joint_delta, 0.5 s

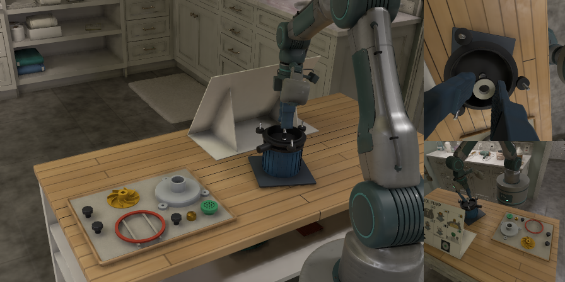R joints 12 29 94 2 65 -79, 555 -101 170, -13 6 -99, -91 39 14, 28. Torso joints 185. Camera -511 624 805, 80 -37 -48, -41 -91 2

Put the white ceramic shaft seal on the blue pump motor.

R499516510501474500494
